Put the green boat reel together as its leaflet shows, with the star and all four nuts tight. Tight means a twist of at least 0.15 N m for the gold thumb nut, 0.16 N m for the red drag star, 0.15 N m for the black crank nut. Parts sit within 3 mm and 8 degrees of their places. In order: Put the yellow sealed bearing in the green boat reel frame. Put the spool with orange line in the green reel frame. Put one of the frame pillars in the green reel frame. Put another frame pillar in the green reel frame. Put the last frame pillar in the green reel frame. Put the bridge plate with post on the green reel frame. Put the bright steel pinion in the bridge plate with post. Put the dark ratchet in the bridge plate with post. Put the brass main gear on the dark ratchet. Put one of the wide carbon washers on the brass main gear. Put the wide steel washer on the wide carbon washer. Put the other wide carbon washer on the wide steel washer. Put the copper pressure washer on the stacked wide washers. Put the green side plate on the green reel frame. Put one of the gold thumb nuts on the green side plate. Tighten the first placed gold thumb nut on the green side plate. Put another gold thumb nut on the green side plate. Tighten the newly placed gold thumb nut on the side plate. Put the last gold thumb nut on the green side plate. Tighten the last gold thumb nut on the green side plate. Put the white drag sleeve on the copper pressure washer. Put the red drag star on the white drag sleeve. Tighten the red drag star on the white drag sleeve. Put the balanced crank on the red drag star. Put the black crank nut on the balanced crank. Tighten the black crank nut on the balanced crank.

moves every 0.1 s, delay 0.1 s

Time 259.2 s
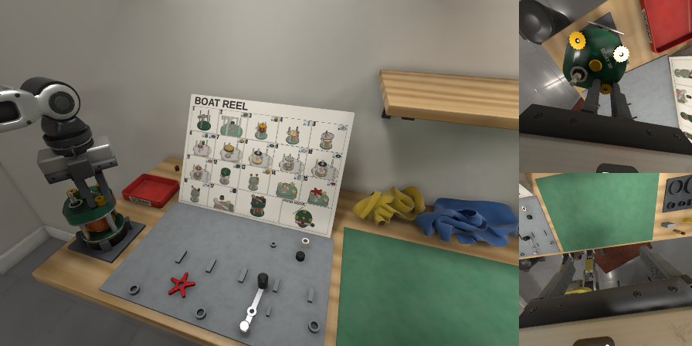C536 R598534287500600500597500477110e623511227 L416591348500600500585500553019e384529284 E513536

L500500500500525500500
L500500500500547500500e500497499
L500500500500556500500
L500500500500558500500
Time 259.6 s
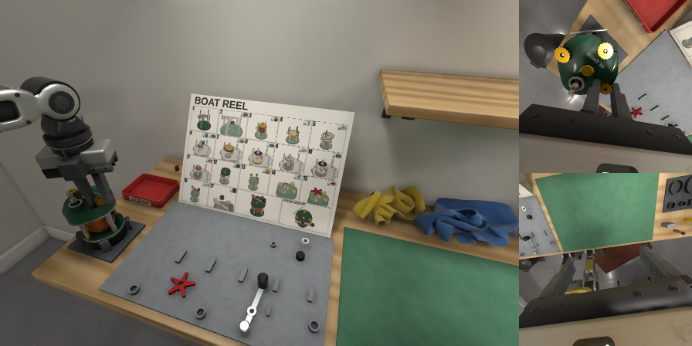C536 R598534287500600500597500477110e622511228 L416591348500600500598500519019e384528284 E513536

L500500500500558500500
L500500500500558500500
L500500500500558500500e500497499
L500500500500558500500
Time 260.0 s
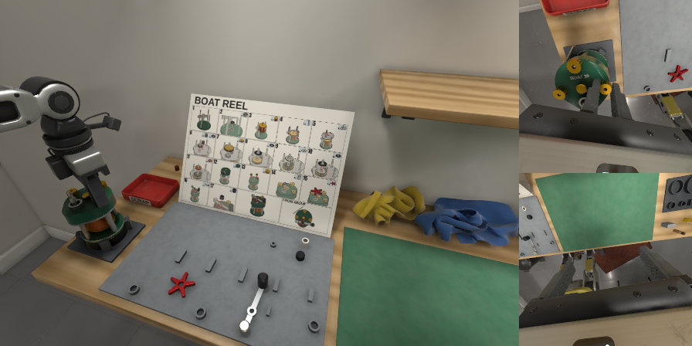C536 R598534287500600500597500477110e622511228 L416591348500600500577500436019e383529283 E513536

L500500500500558500500
L500500500500558500500
L500500500500559500500
L500500500500559500500
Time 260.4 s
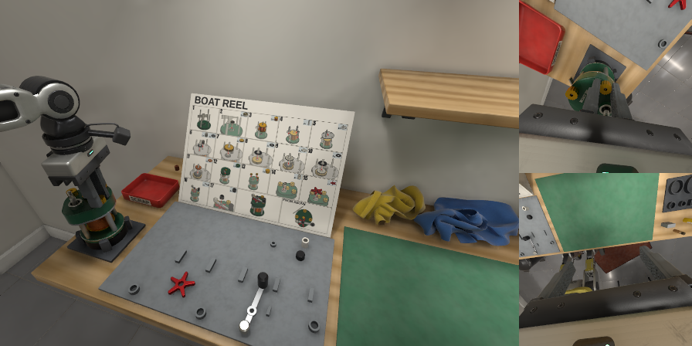C536 R598533287500600500597500477110e622511228 L416590348500600500500500400019e384529283 E513536

L500500500500558500500e501497501
L500500500500558500500
L500500500500558500500
L500500500500559500500
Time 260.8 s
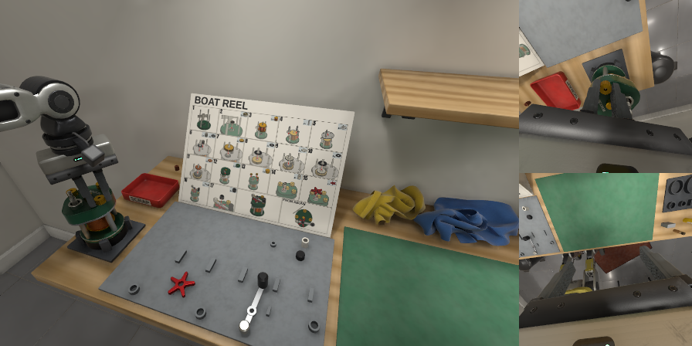C536 R598533287500600500597500477110e622511228 L416590348500600500416500446019e384528284 E513536

L500500500500559500500
L500500500500555500500e500499500
L500500500500534500500
L500500500500513500500
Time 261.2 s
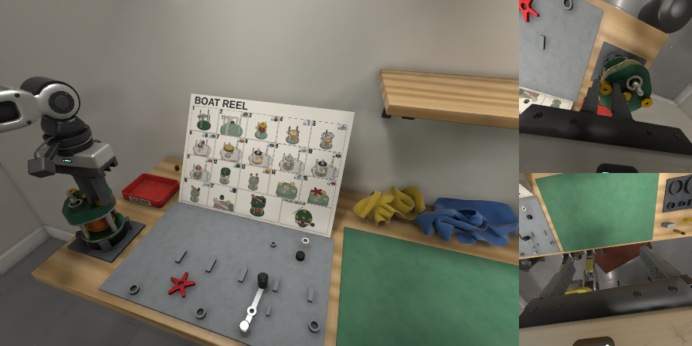C536 R598534287500600500597500477110e622511228 L416591348500600500402500517019e383529284 E513536

hold
hold
L500500500500500500515
L501500500500500500507
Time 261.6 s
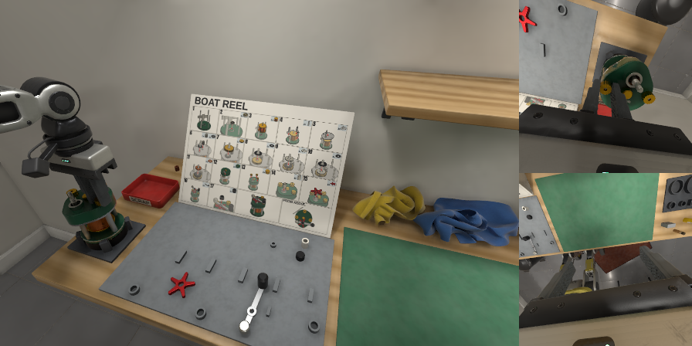C536 R598534287500600500597500477110e622511228 L416591348500600500404500528020e384529284 E513536

hold
L500500500
L500500500500497500500
L500500500500481500500
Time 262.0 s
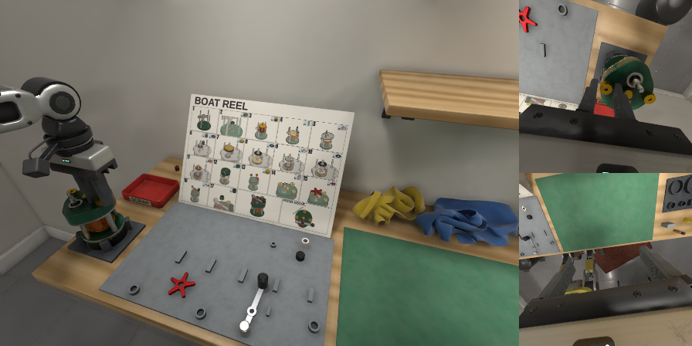C536 R598534287500600500597500477110e622511228 L416591348500600500404500528026e384529284 E513536

L500500500500463500500
L499500500500455500500
L499500500500454500500e500496499
L500500500500455500500
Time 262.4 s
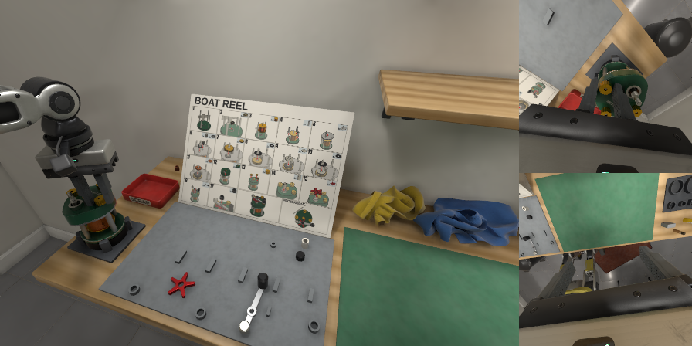C536 R598534287500600500597500477110e622511228 L416591348500600500404500474026e383530284 E513536

L501500500500458500474
L500500500500473500500
L500500500
hold
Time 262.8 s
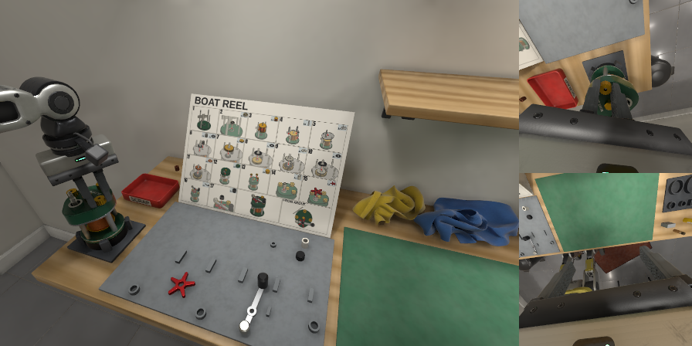C536 R598534287500600500597500477110e622511228 L416591348500600500428500431019e384529283 E513536

L500500500500502500500
L500500500500509500500
L500500500500518500500
L500500500500522500500
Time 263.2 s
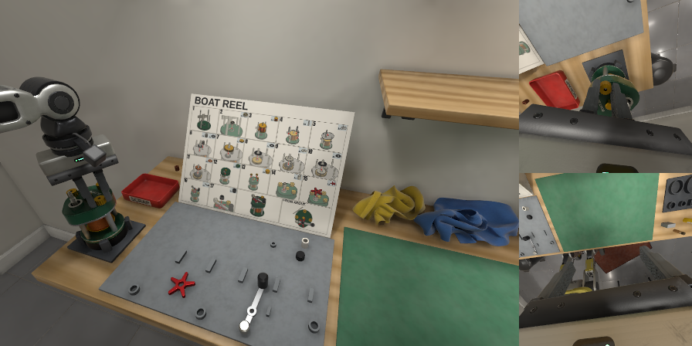C536 R598534287500600500597500477110e622511228 L416591348500600500422500438019e383529283 E513536

L500500500500522500500
L500500501500522500500
L500500501500523500500
L501500500500523500500
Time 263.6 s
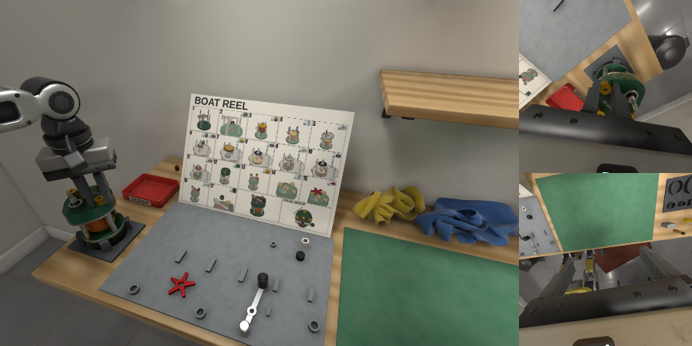C536 R598534287500600500597500477110e622511228 L416591348500600500406500467019e384529284 E513536

L501500500500522500500
L500500500500522500500
L500500500500522500500e500496499
L501500500500522500500
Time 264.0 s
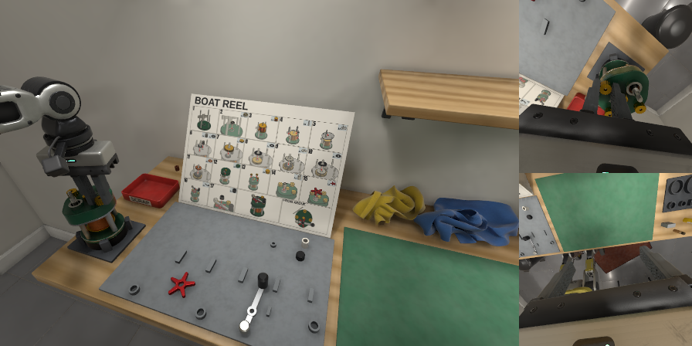C536 R598534287500600500597500477110e622511228 L416591348500600500400500500019e384530284 E513536

L501500500500521500500
L501500500500513500500
L501500500500505500500
hold
